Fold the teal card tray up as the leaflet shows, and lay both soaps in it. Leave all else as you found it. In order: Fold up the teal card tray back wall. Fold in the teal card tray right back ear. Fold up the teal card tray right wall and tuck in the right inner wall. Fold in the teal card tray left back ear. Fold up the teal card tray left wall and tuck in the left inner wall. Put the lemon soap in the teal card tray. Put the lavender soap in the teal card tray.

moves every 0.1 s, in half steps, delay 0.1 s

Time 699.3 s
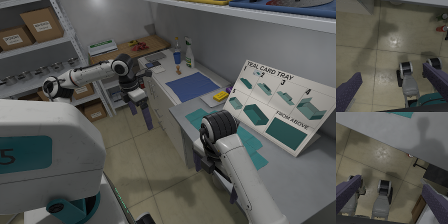C540 R517635312500600500561500421128e531601247 L452621384500600500561500421128e379570390

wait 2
L499498503
L499498506501500497500
L496496509501500494500
L495494515503500493500e479500497
L495492518502500492500e477498493
L494490520501500490500e472502497
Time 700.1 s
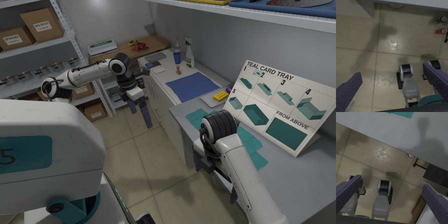C540 R517635312500600500561500421128e531601247 L451620386504600501561498421128e375570390

L492490524502500489500e468504499
L491488527504502488500e463506497
L490486530505502485500e459508495
L487486532504502483500e455512496
L486486535505502482500e453516497
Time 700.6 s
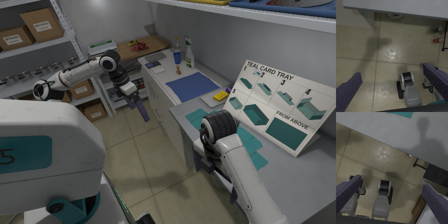C540 R517635312500600500561500421128e531601247 L449616394517598504559493420128e364572389

L486486537506502480500e450518496
L486486537506504480500e447522495
L485486536507506477500e448528497
L486486537507506477500e447534498
L486486537508508476500e450538499
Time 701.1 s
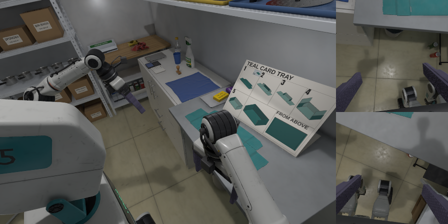C540 R517635312500600500561500421128e531601247 L445612404537593507554485417128e350580388

L489488535510510475500e451542501
L492488531510510475500e454548503
L495490529509512473500e458554505
L502490525511516472500e464558506
L508490521515516471500e470560509
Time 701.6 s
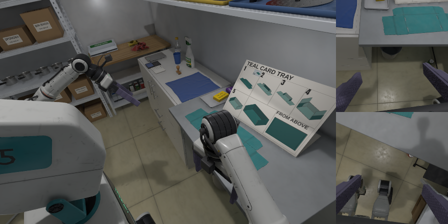C540 R517635312500600500561500421128e531601247 L443609413560579509540480410128e338594390

L515488516517518470500e477562512
L523486509516520469500e484566515
L536484501517522468500e495570522
L558480491519524462500e509572530
L585474481515522453500e522574535
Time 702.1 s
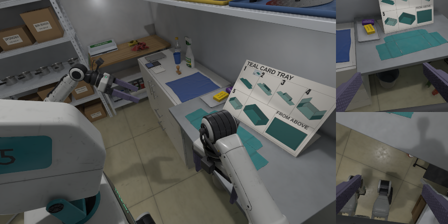C540 R516635312500600500561500421128e531601247 L450605415583555506516487402128e335613395

L600472475506516449500e530564536
L599474470493510452500
L589478469481504455500
L577486472473502458500
L566490473472502459500e520532513
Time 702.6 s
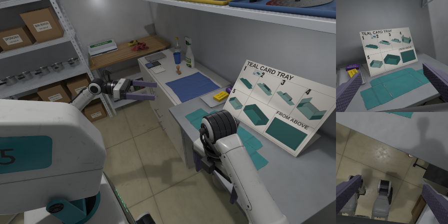C540 R517635312500600500561500421128e531601247 L475599407599514495498480402128e344628403

L555492470469504458500e518530510
L544488465473506458500
L531482459483508454500
L516466447499510451500e530538510
L500448436522506446500e538530511
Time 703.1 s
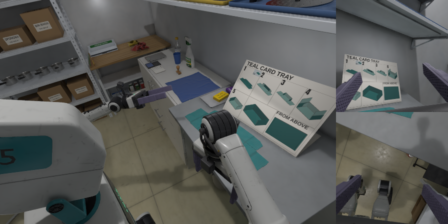C540 R517635312500600500561500421128e531601247 L487595397595472490480464409128e352638406

L484432423550500440500e542522514
L473428416571490436500e543510515
L464430409586478434500e543498515
L457440402595470430500e538486516
L454458397600466427500e542482514
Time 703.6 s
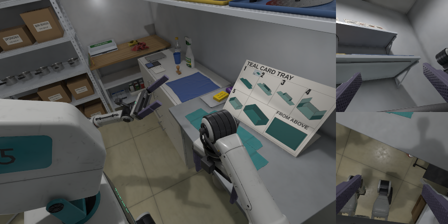C540 R517635312500600500561500421128e531601247 L481577374568436465487536408128e364640410

L454480390600466422500e537472514
L454504387598470419500e535466514
L456528390595476418500e540464510
L459552398591484419500e534462509
L464572409589490420500e529458508
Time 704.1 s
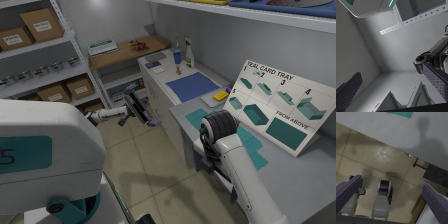C540 R517635312500600500561500421128e531601247 L468577344536449422558578476128e374631414

L469590425587496421500e529456505
L475602445584502423500e524452501
L481612467581510430500e522450501
L487616487580516435500e521452499
L491614508576520440500e517450497
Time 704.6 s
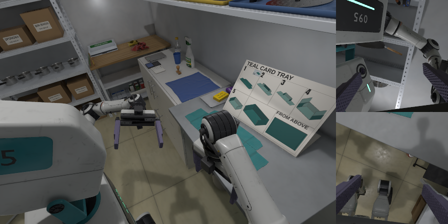C540 R517634312500600500561500421128e531601247 L461604329515505401597517516128e381619414

L493610530573524447500e513452494
L496602550572526452500e509450492
L498590565569528459500e508450490
L498578575567528467500e504450488
L497564585562528475500e504456488
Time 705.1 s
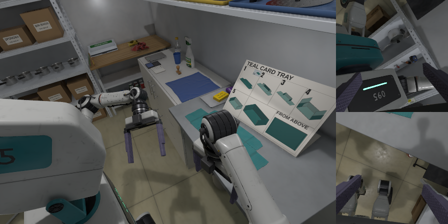C540 R517635312500600500561500421128e531601247 L459632341508561421593468484128e383606412

L496550590558528480500e501460487
L494538591554526485500e501462487
L493526590550524490500e499464487
L492516588546522494500e499466487
L491508584543520497500e499470487
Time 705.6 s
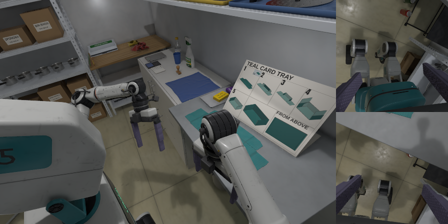C540 R517635312500600500561500421128e531601247 L458643366505591460579472445128e382596408

L491500575537518498500e497474488
L490496566532514501500e498476489
L491494560527512502500e498478489
L490492551524510501500e496482490
L491490541520508502500e497486492
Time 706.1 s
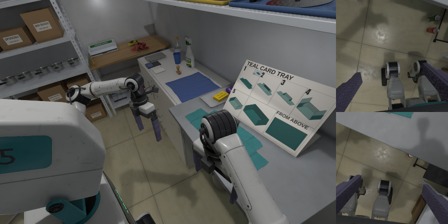C540 R517635312500600500561500421128e531601247 L455643386502599489569491428128e381590405

L492492531515506502500
L495494522511504502500
L496496512
hold
hold
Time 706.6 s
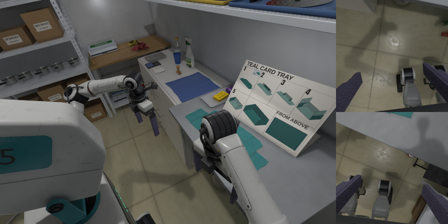C540 R517635312500600500561500421128e531601247 L453641392500600500566500425128e381589405

hold
B500500503
B500500512
B500500525
B500500539
R499500503 L498502501 B500500551
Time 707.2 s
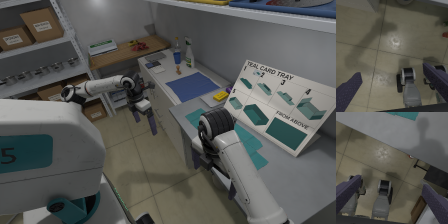C540 R515635318500600500565500424128e533601255 L448641394500600500570500429128e372589402

B500500560
R498500501 L498500501 B500500567
B500500571
B500500572
B500500571
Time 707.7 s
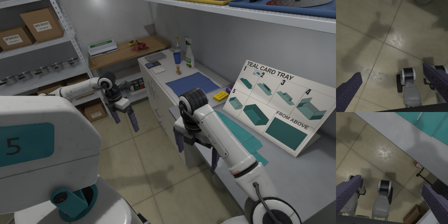C540 R502635343500600500582500442128e535601288 L418641400500600500585500448128e342589388

B500500566
B500500558
B500500549
B500500538
B500500524
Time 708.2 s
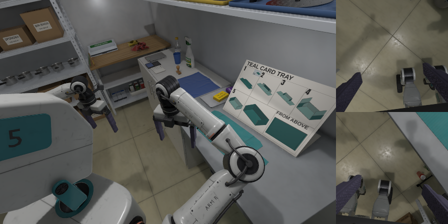C540 R486635362500600500593500462128e531601313 L392641398501600500595499469128e321589372

R502500499 B500500510
L503500501 B504500501
R502500499 B513500499
B524500499
B533500500
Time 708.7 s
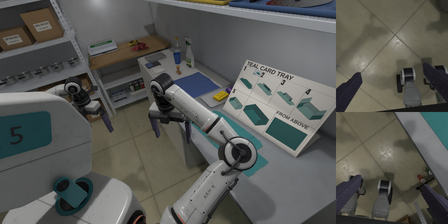C540 R485634367500600500594500465128e533601320 L390641401500600500596500471128e322589375

B541500500
B549500500
B555500499
B560500499
B564500499
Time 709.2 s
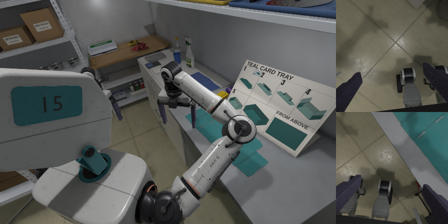C540 R495635391500600500593500465128e543601346 L399641426500600500596500471128e332589401

B566500499
B567500499
B566500499
B563500499
B559500499
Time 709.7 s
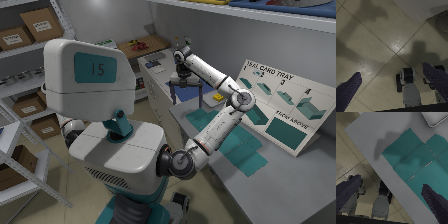C540 R508635425500600500593500464128e556601380 L413641460500600500596500471128e346589436

B554500499
B548500499
B541500500
B532500500
B522500500
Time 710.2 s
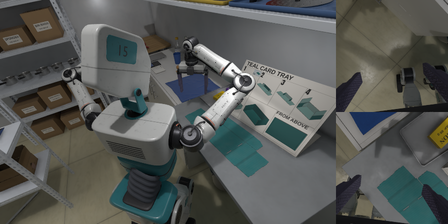C540 R518635450500600500593500464128e565601403 L423641485500600499596500470128e355589460

B512500500
B504500498
B500500492
B499500484
B500500474
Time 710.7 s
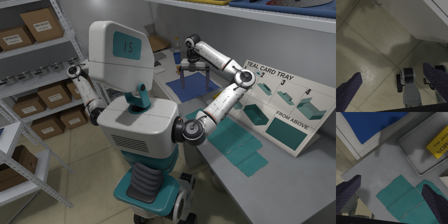C540 R521635453500600500593500462128e567601403 L426641490500600500595500469128e358589465

R502500499 L503500501 B501500464
B501500456
R502500499 B500500448
B500500441
L502500499 B500500435
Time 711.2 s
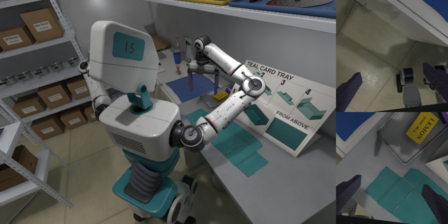C540 R533635440500600500585500448128e570601380 L446641491500600499589500454128e376589479

B500500430
R502500499 B500500426
B500500423
L500500500502502499500 B500500421
B500500421
